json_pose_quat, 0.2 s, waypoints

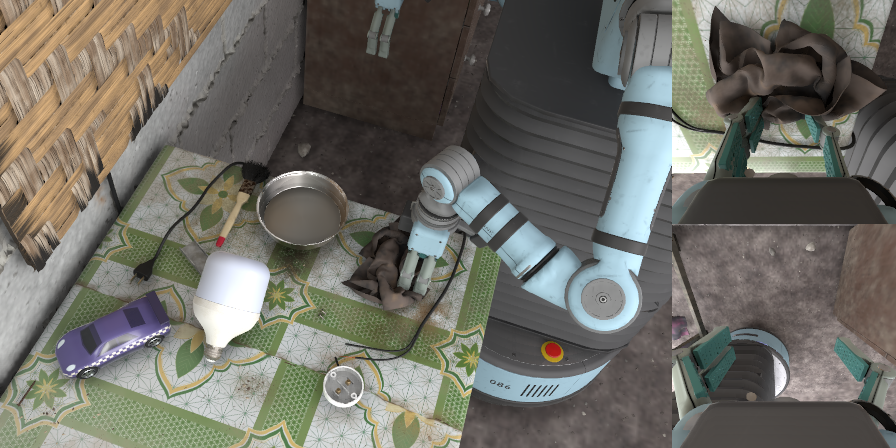R 454 -213 -11, 0 0 -100, 0 -100 0, 120. L 245 339 20, 2 0 -100, 0 -100 0, 56. Camera 243 949 949, 13 -56 -82, -95 -32 7
{"right": {"position": [0.454, -0.213, -0.011], "rotation": [0.001, -1.000, 0.000, 0.000], "gripper": 0.120}, "left": {"position": [0.245, 0.339, 0.020], "rotation": [0.001, -1.000, 0.002, -0.008], "gripper": 0.056}}

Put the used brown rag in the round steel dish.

{"right": {"position": [0.454, -0.212, -0.010], "rotation": [0.000, -1.000, 0.000, 0.000]}, "left": {"position": [0.235, 0.352, 0.015], "rotation": [-0.001, -1.000, -0.002, 0.006]}}
